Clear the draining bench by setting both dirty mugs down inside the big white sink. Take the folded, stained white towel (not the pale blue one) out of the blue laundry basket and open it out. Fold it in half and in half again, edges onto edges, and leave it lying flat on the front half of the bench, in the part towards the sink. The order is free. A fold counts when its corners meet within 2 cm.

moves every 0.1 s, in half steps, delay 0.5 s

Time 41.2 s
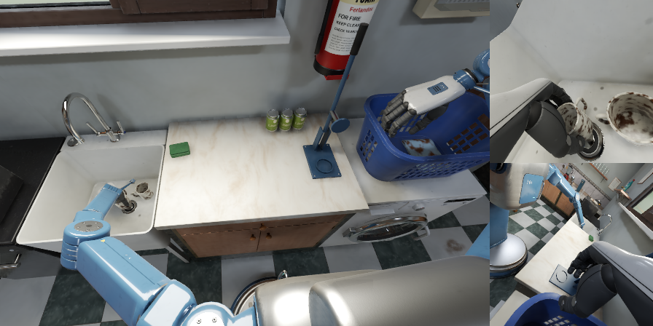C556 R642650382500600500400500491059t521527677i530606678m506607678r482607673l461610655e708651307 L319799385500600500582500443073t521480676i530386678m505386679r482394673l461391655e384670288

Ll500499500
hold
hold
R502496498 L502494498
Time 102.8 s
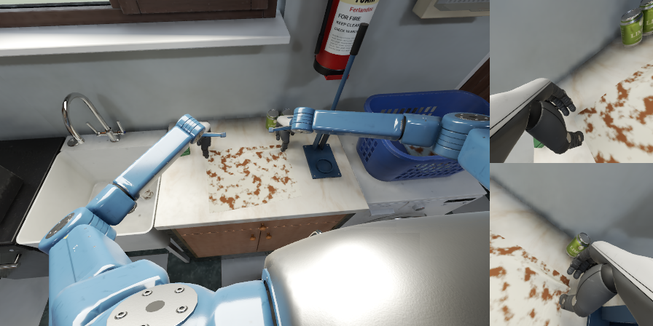C556 R545708416500600494492505599053t521530677i530604678m506604678r482604673l461607655e649614343 L455708408500600494508494401053t521470677i530397678m505396678r482395673l461393655e402635280

hold
hold
hold
hold
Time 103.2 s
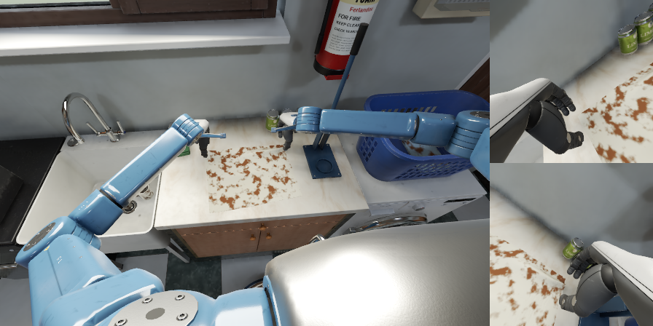C556 R546696409499600500492500600054t521529677i530604678m506604678r482605673l461607655e654612342 L455697401499600500509500400054t521471677i530396678m505396678r482395673l461393655e398633275

R503498496 L503498496
R503498496
L503496496
hold
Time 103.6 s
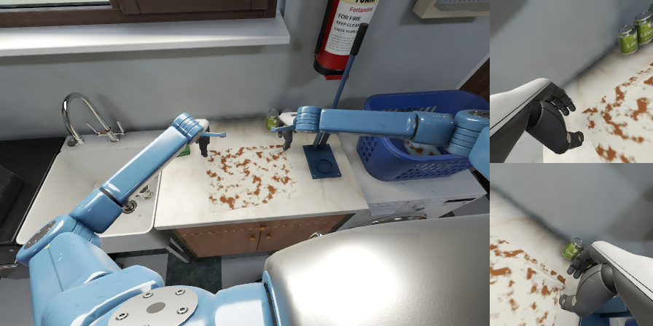C556 R546697409500600499492501600054t521529677i530604678m506604678r482605673l461607655e654612342 L455697401499600499509499400054t521471677i530396678m505396678r482395673l461393655e398633276

hold
hold
R505504491500498500500t500501500i500499500m500499500r500499500l500499500 L504504486t500499500i500501500m500501500r500501500l500501500
R511512479500496500500 L508510473500498500500
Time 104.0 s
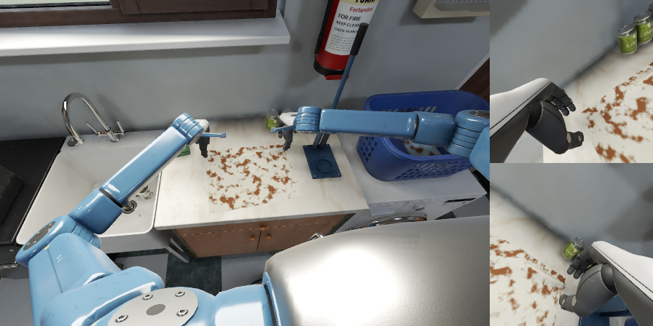C556 R546696409500600499492501600054t521529677i530604678m506604678r482605673l461607655e654612342 L455697401500600499509499400054t521471677i530396678m505396678r482395673l461393655e398633275

R519526462500494500500 L513524447500494500500
R527538447500492500500 L520532428500492500500
R530550439500492500500e531518476 L522544412500492500500e494516453
R528552443500492500500 L524546412500492500500e496516455
R521552460500494500500 L517550432498494500500e502516466
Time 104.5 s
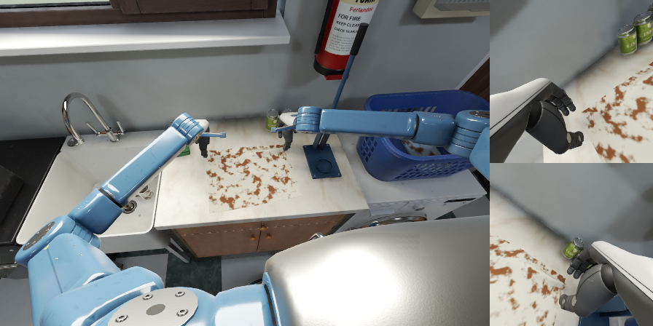C556 R546696409500600499492501600054t521529677i530604678m506604678r482605673l461607655e654612342 L455696401499600499509499400054t521471677i530396678m505396678r482395673l461393655e397633275

R511548475 L512550457498496500500e509520479
R507546491500498500500 L507550481e513520492
R503546494 L503550490e516520498
R502536498 L501540496e514516502
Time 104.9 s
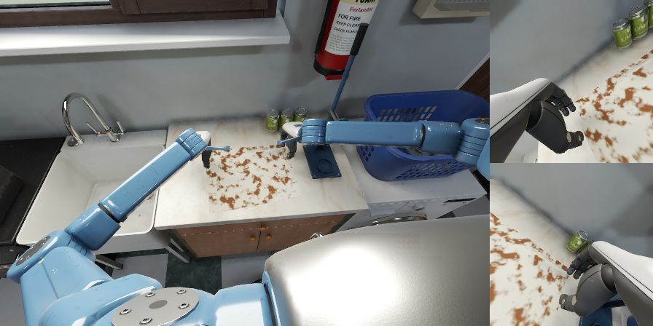C556 R550704400500600499486501599052t521530677i530603678m506603678r482604673l461607655e660615337 L458703388500600500513500401052t521470677i530397678m505396678r482396673l460393655e396635266

R503528496 L503530496e512512504
R501512496500500502500 L505516495
L503504496
hold
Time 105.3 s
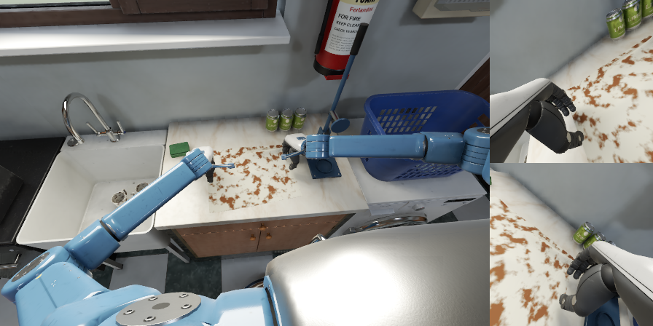C556 R553713394500600499483501599052t521530677i530603678m506603678r482604673l461607655e662619334 L461712378500600500517500401052t521470677i530397678m505397678r482396673l461394655e396639259

hold
R502498500
hold
hold
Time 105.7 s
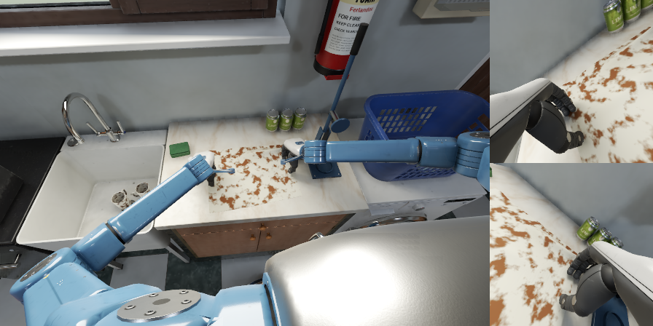C556 R553721394500600499483501598052t521530677i530603678m506603678r482604673l461607655e661622333 L461721377500600499517499401052t521470677i530397678m505397678r482396673l461394655e398641259

R500498500 L500498500
R500498502
hold
L502496498
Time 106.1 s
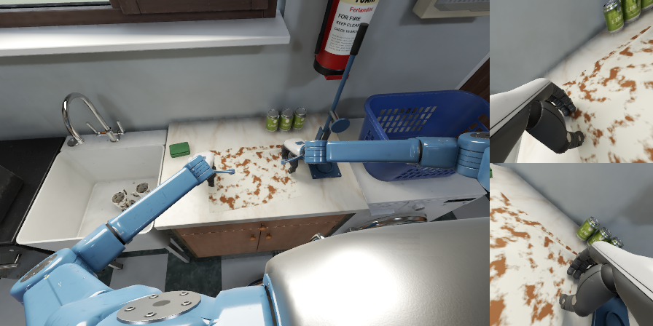C556 R553721394500600499483501599052t521530677i530603678m506603678r482604673l461607655e661622333 L461721377500600499517499401052t521470677i530397678m505397678r482396673l461394655e398641259

hold
hold
R503500496 L502500498
R503504496 L502504498
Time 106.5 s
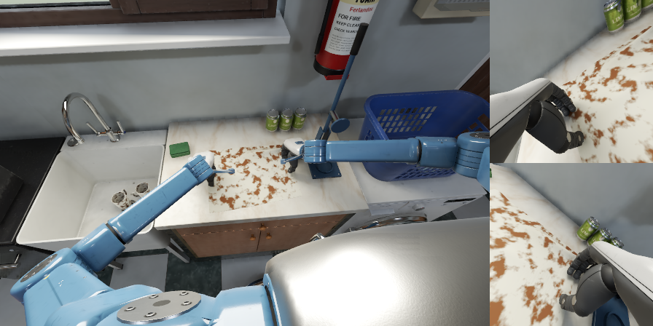C556 R553721394500600499483501599052t521530677i530603678m506603678r482604673l461607655e661622333 L461721378500600499517499401052t521470677i530397678m505397678r482396673l461394655e398641259

R502508498 L502508498
R502508498 L502508498
R502508498 L503508496
R502508498
R500510498
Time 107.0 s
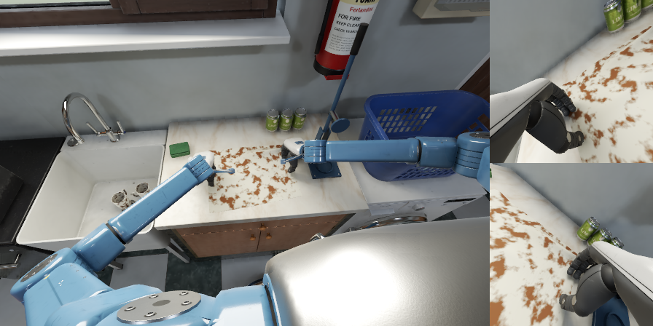C556 R553721394500600499483501599052t521530677i530603678m506603678r482604673l461607655e661622333 L461721378500600499517499401052t521470677i530397678m505397678r482396673l461394655e398641259

R502510498 L501508496i500499500
R503510496t500503500i500498501m500498501r500497500l500498500 Lt500497500i500503500m500502500r500503500l500503500
Rt500505500i500496501m500496501r500495500l500496500 Lt500495500i500505500m500504500r500505500l500505500
Ri500496500m500496500r500495500l500496500 L501508496500498500500t500495500m500504500r500505500l500505500
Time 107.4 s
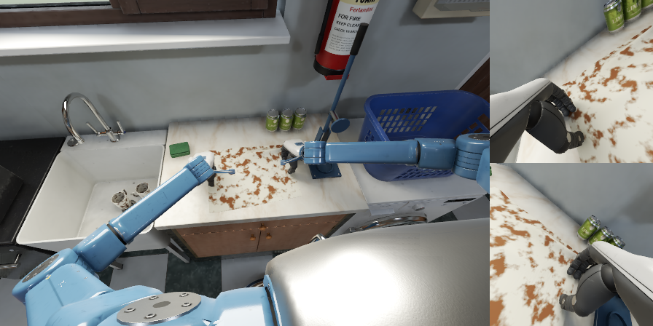C556 R553723394500600499483501598051t521530677i530603678m506603678r482604673l461607655e660623333 L461722378500600500517500401052t521470677i530398678m505398678r482396673l461394655e398641259

R503510494t500505500i500494500m500495500r500495500l500496500 Lt500495500i500506500m500504501r500505500l500505500
R505508495498500500500t500504500i500494500m500495500r500495500l500495500 Lt500495500i500506500m500504501r500505500l500505500
R505508495500500498500t501505500i500495500m500496500r500495500l500495500 Lt501495500i500506500m500505500r500505500l501505500
Rt500505500i500494500m500496500r500495500l500495500 Lt501495500i500506500m500505500r500505500l501506500
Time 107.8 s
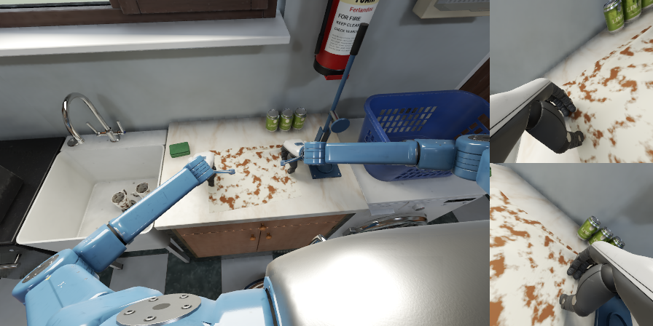C556 R553723395499600500483500599048t521531677i530601678m506601678r482602673l461605655e660623333 L461722378500600500517500401050t521469677i530398678m505399678r482398673l460395655e398642259

Rt500505500i500494500m500496500r500495500l500495500 Lt501495500i500506500m500505500r500505500l500505500
Rt500505500i500494500m500496500r500495500l500495500 Lt500495500i500506500m500505500r500505500l500505500
Rt500506500i500494500m500496501r500495500l500495500 Lt500495500i500507500m500505500r500505500l500505500
Rt500507500i500494500m500496501r500495500l500495500 Lt500495499i500507499m500505500r500505500l500505500
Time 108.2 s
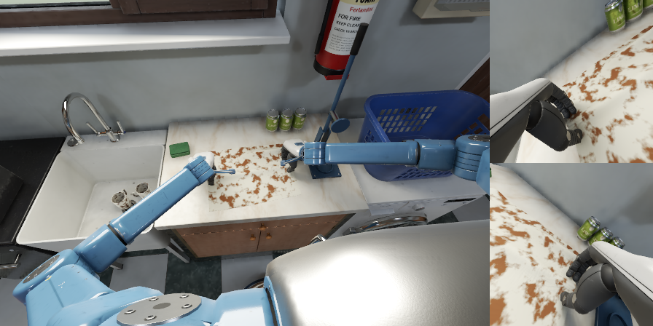C556 R553723395499600500483500598038t521536677i530595678m506595678r482596673l461600655e660623332 L461722378500600500518500402039t521465677i530404678m506404678r482404672l460401655e399642259

R504508499500500500500t500508499i500494500m500495500r500495500l500494500 L503506494t500494500i500507499m500505500r500505500l500505500
Rt500508499i500494500m500495500r500495500l500494500 Li500506500m500505500r500505500l500505500
R504508497t500508499i500494500m500495500r500495500l500494500 L501508496t500496500i500505500m500504500r500505500l500505500
Ri500494500m500495500r500495500l500494500 Lt501494500i500505500m500504500r500505500l500506500
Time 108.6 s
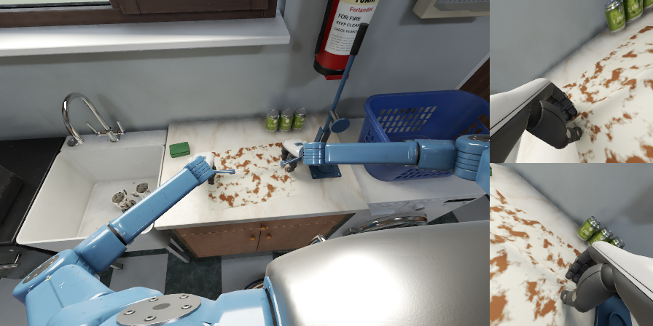C556 R553723394500600500483500598028t521539677i530587678m506589678r482588673l461593655e660623332 L461722378500600500518500402026t521459677i530411679m506411678r482411673l461409655e399642259

Rt500507500i500494500m500495500r500495500l500494500 L501506496t501494500i500506500m500504501r500505500l500506500
Rt500502500i500500499m500495500r500495500l500494500 Lt501494500i500506500m500504501r500505500l500506500
R503510496m500495500r500494500l500494500 Lt501493499i500507499m500505500r500505500l500506500
Ri500503500m500495500r500494500l500495500 L501508496498500500500t500493500i500506499m500505500r500505500
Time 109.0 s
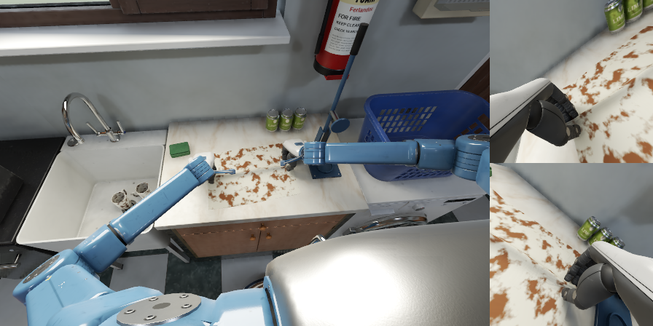C556 R553723394500600500482500598014t521545677i530579678m506583678r482582673l461585655e660623333 L461722378500600500518500402013t521453677i530419678m506418678r482418673l461416655e399642259

R503508496m500495500 Lt500497499m500505500r500505500
Rt501503500m500498500r500499500 Lt501492498i499506498m500502499
R503508496498500500500t502516496i500495498m500498499r500499500 Lt502476492i498515495m501506497
Rt503530490i499487495m500494497 L501508496t504462485i497521491m501509495
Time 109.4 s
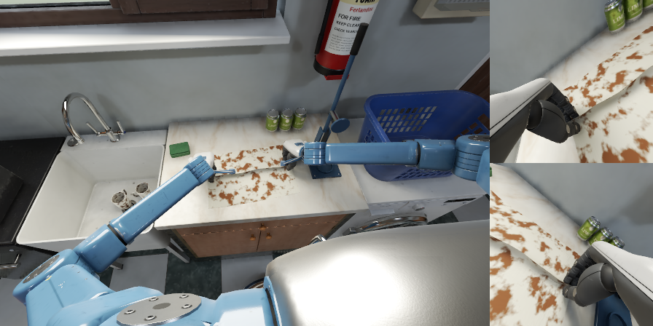C556 R553723394500600500483500598004t521550677i530574678m506576678r482575673l461577655e660623332 L461722378500600500518500402003t521449677i530425679m506424678r482424673l461424655e399642259

Rt505539483i499481492m501491495 Lt505458482i497525490m501511495
Rm501490495 L500508498500500502500
Rt505538483
L501508496
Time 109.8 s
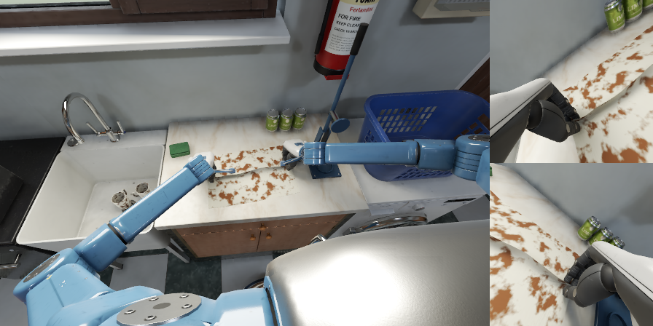C556 R553723394500600500482500598002t521550677i529576678m506572678r482570673l461573655e660623332 L461722378500600499517499402000t521448677i530427679m506428678r482430673l461427655e399642259

Rm500489495
hold
Rt505538483
hold
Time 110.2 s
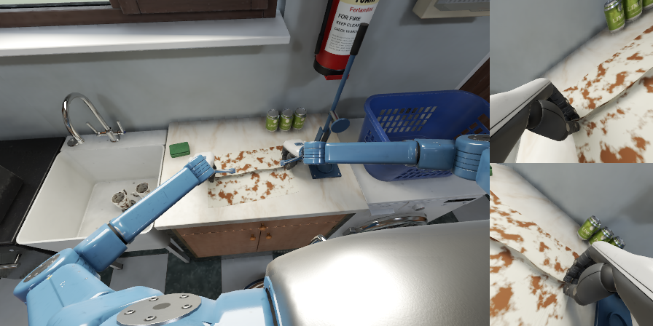C556 R553723394500600499483501598000t521554676i531574677m506573678r482570673l461573655e660623333 L461722378500600499517499402000t521446677i530427679m506428678r482430673l461427655e399642259

hold
hold
hold
R504496499 L500496500
R504480503500502500500 L499482506500502500500
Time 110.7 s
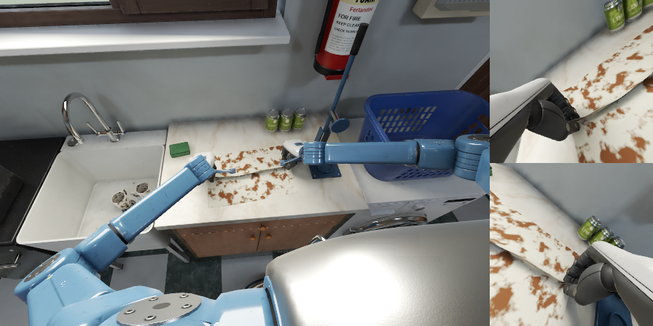C556 R553723394500600499483501598000t521554676i531574677m505573678r482570673l461573655e660623333 L461722378500600499517499402000t521446677i531427679m506428678r482430673l461427655e399642259

R503452508500504500500i497481492 L498454516500504500500
R501426510500504500500e506466517 L497426524502504500500
R500406514500504500500t505538483m502488494e505456523 L498408532502504500500
R500398516500506500500e505454523 L500404534500506500500
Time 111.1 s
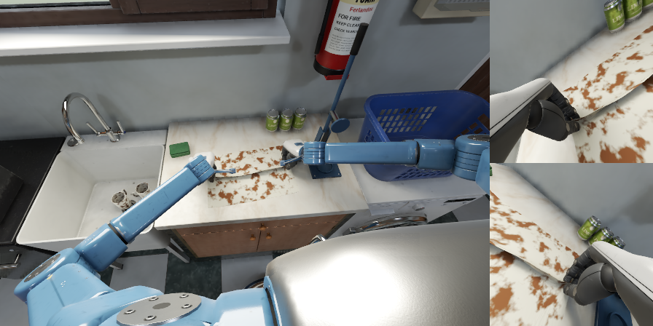C556 R553723394500600499483501598000t521554676i531574677m505573678r482570673l461573655e660623333 L461722378499600499517499402000t521446677i531427679m506428678r482430673l461427655e399642259

R502396516500506500500e503454523 L501398536500506500500
R502398516498506498500e501454522 L499400536500506500500
R500404518498504498500e497458522 L500406534500506498500
R498412516498504500500e495462520 L498416530500506498500
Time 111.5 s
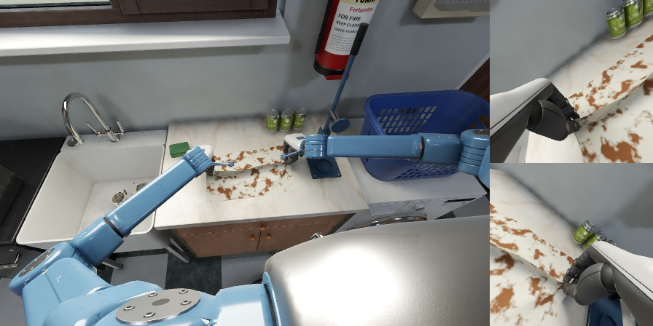C556 R553713396500600500485500599000t521555676i532574678m505573678r482570673l461573655e661620334 L460712382499600499515500401000t521446677i531427679m506427678r482430673l461427655e397639261

R501436510e496470516 L499438520
R501456504500502500500 L502460512500502500500
R502480498 L503480504
hold
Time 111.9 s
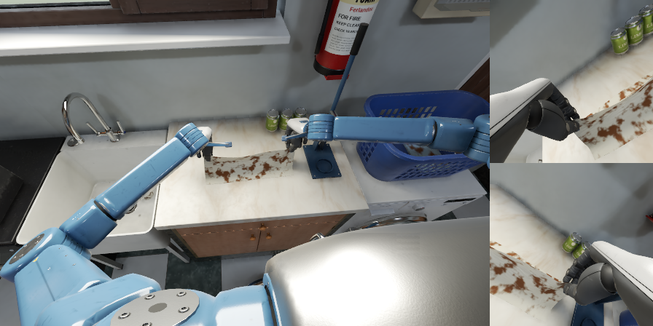C556 R553695399500600500489500599000t521555676i532574678m507573678r482570673l461573655e663611338 L460694388499600500512500401000t521446677i531427679m506427678r482430673l461427655e395633268

hold
hold
hold
hold
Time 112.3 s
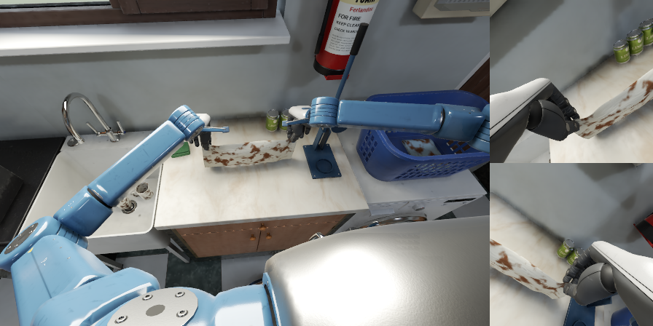C556 R552681402499600499491500600000t521555676i532574678m507573678r482570673l461573655e664605340 L460681394500600500509500400000t521446677i531427679m506427678r482430673l461427655e393628273

hold
R503500496
hold
hold
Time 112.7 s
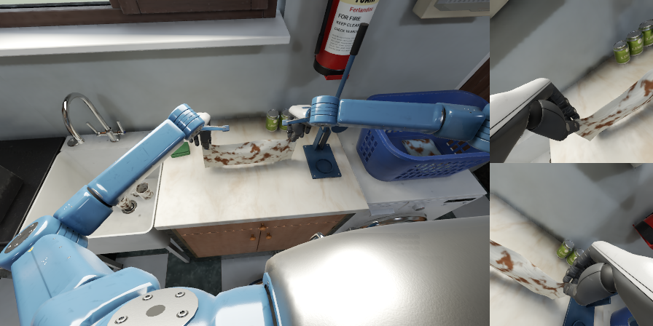C556 R552681402500600499491501600000t521555676i532574678m507573678r482570673l461573655e664604340 L460681394500600500509500400000t521446677i531427679m506427678r482430673l461427655e394628274

hold
hold
hold
hold
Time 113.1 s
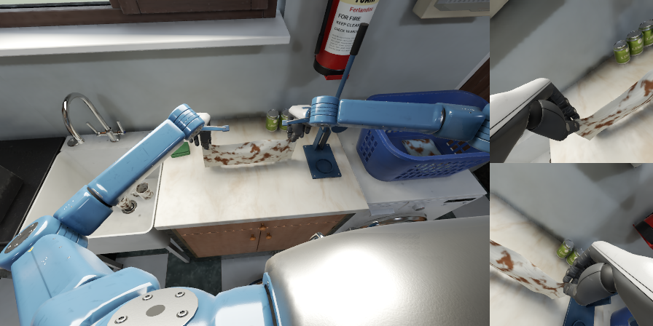C556 R552681402500600499491501600000t521555676i532574678m507573678r482570673l461573655e664605340 L460681394500600500509500400000t521446677i531427679m506427678r482430673l461427655e394628274

R501508490502500500500 L503508490502500500500
R503522480506500501500 L505522480506500501500
R505540458516500500500 L505542458516500502500
R508550441526500501500 L508550441526500503500
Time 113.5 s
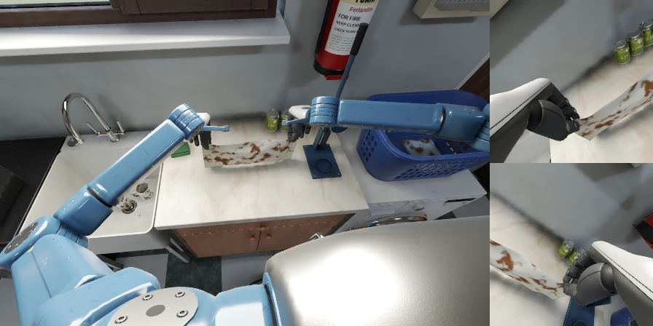C556 R552681402500600499491501600000t521555676i532574678m507573678r482570673l461573655e664605340 L460681394500600500509500400000t521446677i531427679m506427678r482430673l461427655e394628274

R508554424532500502500e515558462 L508552424532500502500
R508550422536502505500e513560459 L508548422536500503500e482508407
R508550424536502505500e507562459 L508550424536500503500e478494420
R507554428534500502500 L509554429536500503500e487500428
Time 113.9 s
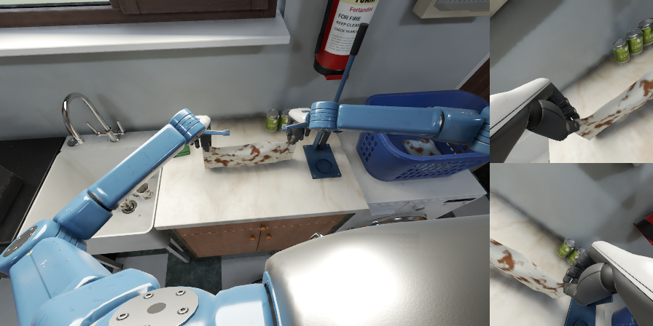C556 R552683401500600501491499600000t521555676i532574678m507573678r482570673l461573655e664606339 L460683393500600501509501400000t521446677i531427679m506427678r482430673l461427655e393629272

R507556432534500502500 L509556431534502502500
R507556434534500502500 L509556433532502502500
R507558434534500502500e488566454 L509556433532500502500
R507556434534500502500e483560457 L509556435532498502500
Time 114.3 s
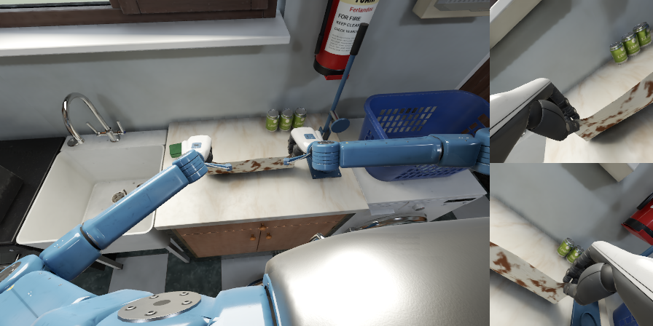C556 R553694387498597524492476597000t521555676i532574678m507573678r482570673l461573655e668617332 L461694379498597525509525404000t521446677i531427679m506427678r482430673l461427655e389632253

R506556436532500504500e479558459 L507556434532498504500e540544423
R508556437532502504500e475558458 L506556436534500504500e541542431
R507550446528502502500 L507550444528500504500
R505536460520500501500 L507538461520500501500
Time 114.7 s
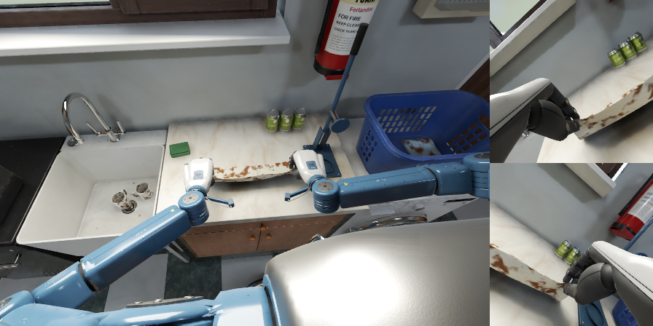C556 R554703376496590544492456590000t521555676i532574678m507573678r482570673l461573655e668630323 L462703369497590544507544411000t521446677i531427679m506428678r482430673l461427655e388634237

R503520478512500502500 L503518480512500502500
L503508490
L500500498
hold
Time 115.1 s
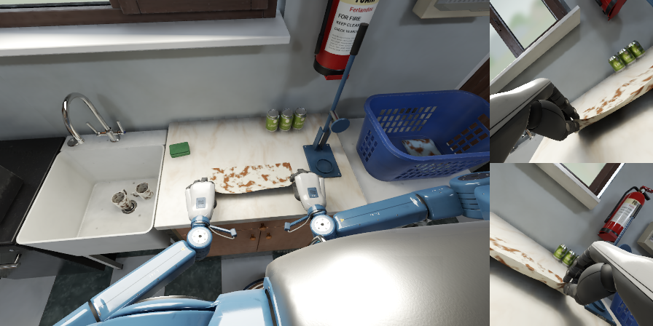C556 R555715363494576565494435576000t521555676i532574678m507573678r482570673l461573655e665642314 L463715355494576565506565425000t521446677i531427679m506428678r482430673l461427655e395642220

hold
hold
Rt505535485i496484493m500489495r500502500l500501500 Lt505462484i497522491m500509495r500499500l500499500
Rt503519492i497495496m499499497r500508500l499507500 L502498498t503479491i499506497m500500497r500492500l499493500
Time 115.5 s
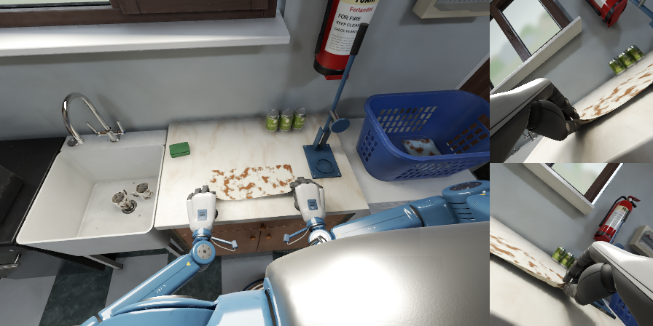C556 R555718360493571570494429570000t520555676i532573678m507573678r482570673l461573655e662647310 L464718352494571570506571430000t521446677i531427679m506428678r482430673l461427655e399645215

Rt502499499i499508500m499510499r500514500l500514500 Lt502500498i500493499m500489499r501490500l499485501
Rt502489501i500513501m500514500r500517501l500512500 Lt501510500i501488500m500486501r501486500l500488500
Rt502486502i500512501m500513501r500511500l500509500 Lt501513501i500483500m500487501r500489500l501492499
Rt500490501m500506500l500506500 Lt500510501i500491500m500494501r499492500l501494499
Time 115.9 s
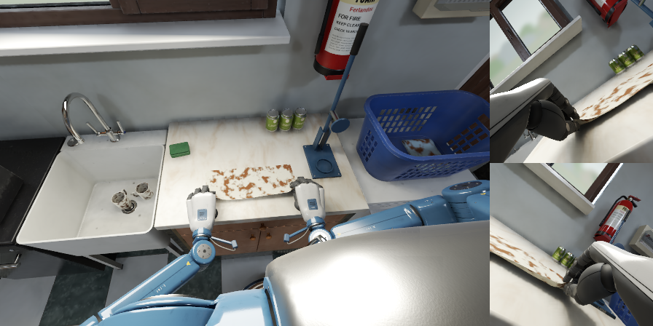C556 R556718360494571570494430571000t520555676i532574678m507573678r482570673l461573655e662647310 L463718352494571570506570429000t521446677i530426679m506428678r482430673l461427655e399645215

Rt500498500i500502500m500501500 Lt500502500i500498499
Lm500501500l500498500
R503498494t500498500i500502500m500502500r500503500l500504500 L503496494t500502500i500499500m500498500r500497500l500497500
R504496484t500494500i500505500m500506500r500506500l500506500 L502494484t500506500i500495500m500495500r500494500l500494500
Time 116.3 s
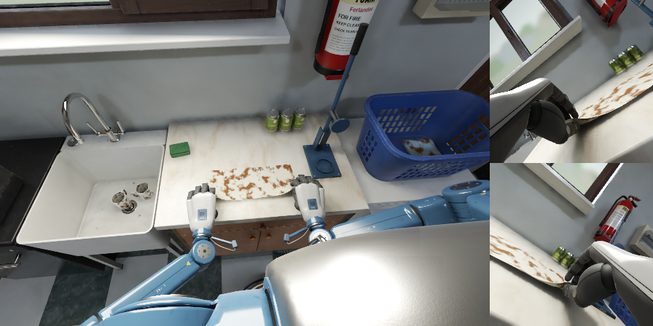C556 R556718360494571570494430571008t522553675i530582678m506583677r482584673l461586655e662647310 L463718352494571570506570429007t521447676i530420678m506417677r483419673l460414656e399645215

R504492472m500505500 L504492472m500495500
R505490462e503504494 L505490462t500503500
R505486460e503502494 L505486460
R505480462e505500495 L505478462
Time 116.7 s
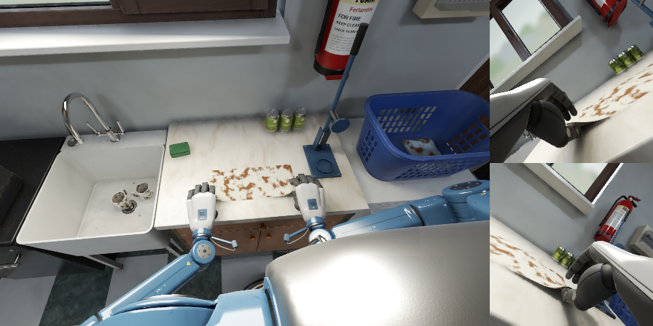C556 R556718360494571570494430571023t522544677i530589678m506589678r482589673l461592655e662647310 L463718352494571570506570429023t521456677i530411678m506411678r482411673l461408655e399645215

R502464466498500500500e510494497 L504464466498500500500
R503442474492500499500e520484505 L505442474492500499500
R503430490482500498500e526470516 L501430490484498498500
R502438514472500496500e527460526 L498436514474500499500
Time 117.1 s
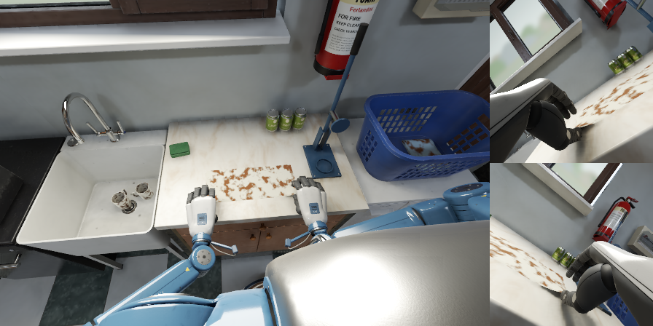C556 R556717354494571570494430571034t522539676i530594678m506594678r482595673l461597655e663648308 L464717346494571570506570429034t521461677i530406678m506406678r482405673l461402655e398643213

R498450532466500498500e524454533 L498448532466500498500
R499454542464500497500e519450537 L499454542462500497500
R499456540464500497500e517450537 L501456540462500497500
R499456538464500497500e513448538 L501456538462502497500
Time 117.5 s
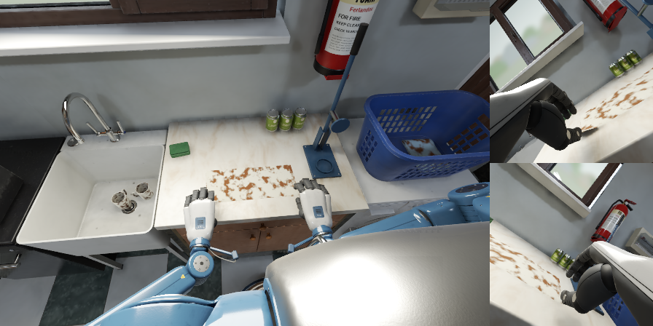C556 R557710348494573569494431572034t522539676i530594678m506594678r482595673l461597655e665647308 L464710341494572569506569428034t521461677i530406678m506406678r482405673l461402655e394638210

R500458534464498497500e509450538 L500460532464502497500
R498460532468498498500e507452535 L498462530468500498500
R499468524474500499500e502462529 L501468524474500497500
R500478518482500500500 L502476518482500498500
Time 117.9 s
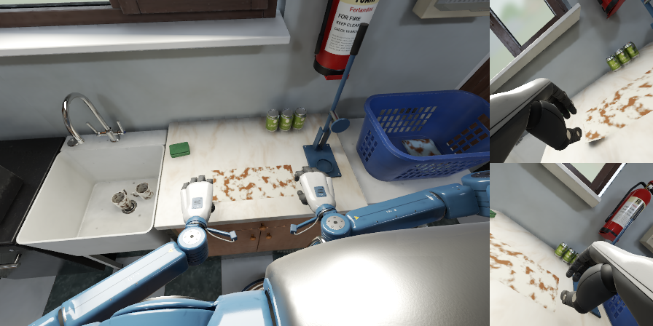C556 R556699354496588548493452587034t522539676i530594678m506594678r482595673l461597655e670638314 L464699346495587548508549413034t521461677i530406678m506406678r482405673l461402655e387630218

R501488508490500499500 L501486508490500499500
R502494502496500499500 L502494502496500499500
hold
hold
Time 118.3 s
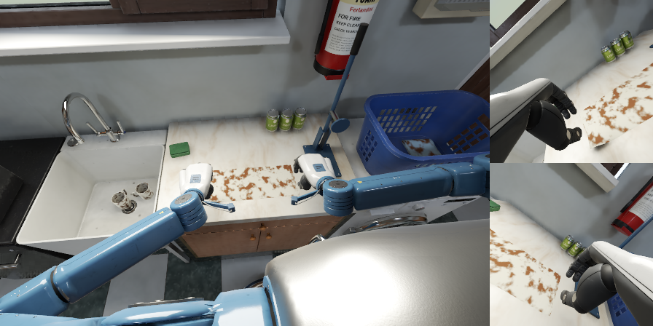C556 R556692360498597526491474596034t522539677i530594678m506594678r482595673l461597655e672628321 L463693352497596526508526404034t521461677i530406678m506406678r482405673l461402655e382624233

hold
R500500498500496500500t500499500i500501500m500501500r500501500l500502500 L504498503500504500500t500501500i500499500m500499500r500499500l500499500
R496502497500490500500t500495500i500505500m500505500r500505500l500505500 L507500507500510502500t500504500i500496500m500496500r500496500l500496500
R488504496498482498500t500492500i500508500m500508500r500508500l500508500 L514500516498518502500t500508500i500492500m500492500r500493500l500493500
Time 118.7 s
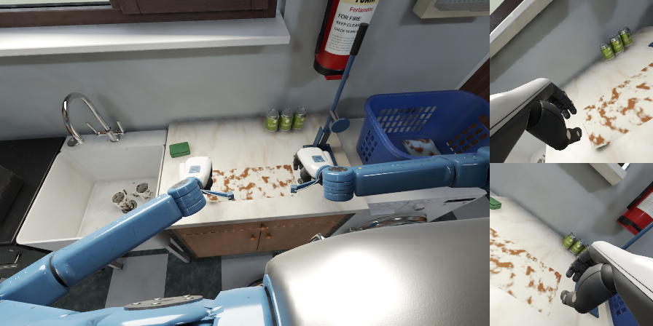C556 R555690361499598519492481598034t522539677i530594678m506594678r482595673l461597655e672625324 L463691354498598519509519402034t521461677i530406678m506406678r482405673l461402655e382623238

R482506496498474498500t500490500i500510500m500510500r500510500l500510500 L521502523498526502500t500508500i500492500m500492500r500493500l500492500
R476508495498468498500t500492500i500508500m500508500r500508500l500508500e508474513 L525504527496534503500l500495500
R477510493496464497500 L524506529496538503500
R474508495496462497500 L526504532496538501500
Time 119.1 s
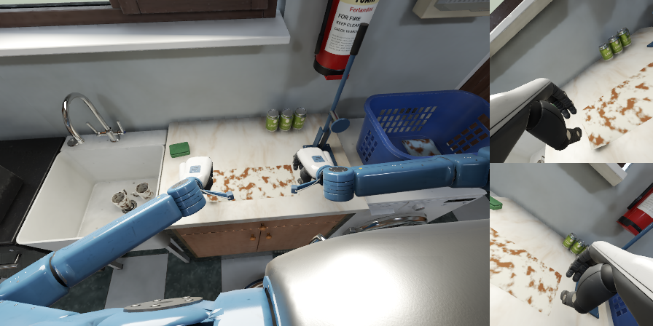C556 R555691361498598519490481598035t521538676i530595678m506595678r482595673l461599655e672625324 L464691354499598519507519402035t521462677i530405678m506405678r482404673l461402655e382623238

R475508493496462497500 L526502532498538502500
R473506492496462497500 L526502532498538502500
R475508493496462497500e502466518 L526502530498538502500
R474508495496462499500e499462522 L526504530496538501500
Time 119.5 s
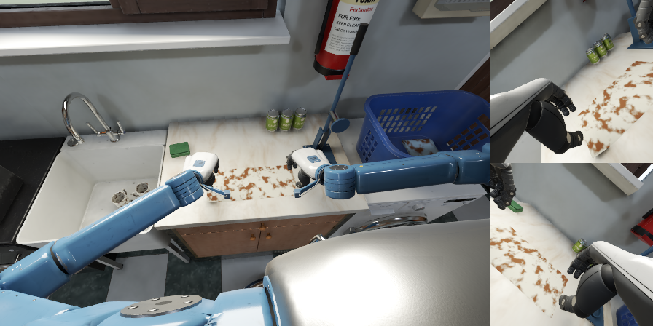C556 R551692361498598517474483595056t521528676i530605678m506605678r482606673l461609655e673621325 L467692358499599517490517402051t521470677i530397678m506397678r482397673l461394655e381621243

R474508495496462499500 L524504531496538501500
R474508495496460497500 L524504531496538501500
R473506492496460497500 L526502532498538502500
R472506494496462497500 L526502530496538501500
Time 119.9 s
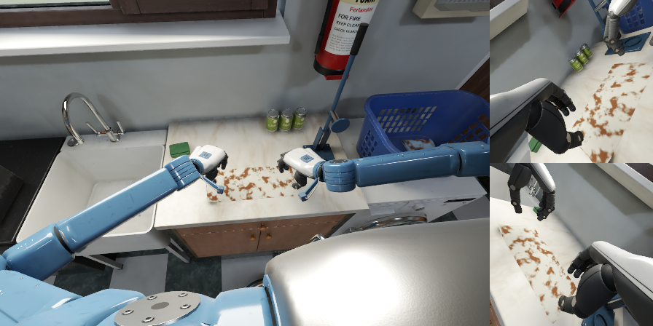C556 R545695360497599513447487584060t521526677i530607678m506607678r482608673l461610655e674616328 L473694366501599513461513409052t521470677i530397678m506397678r482397673l461393655e381619252

R475508493494462499500 L524502529496538501500
R475508493494462497500e466448542 L526502532496538501500
R474508495496462497500e458440547 L526504532496538501500
R472506494496462497500 L528504532496536501500
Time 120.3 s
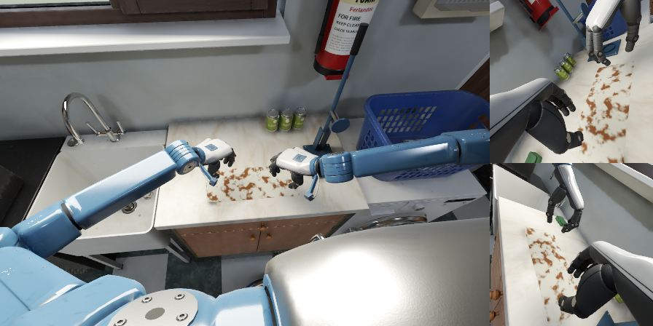C556 R540697359497599510426491566060t521526677i530607678m506607678r482608673l461610655e673609333 L477695372502600510437509422052t521470677i530397678m506397678r482397673l461393655e382616263

R472508494496462497500 L526504532496536503500
R471508492494462497500 L526504532497538504500e547510571
R471508492494462497500 L530504530497538504500e551510571
R471508492496464497500 L538506531496538503500e561514575
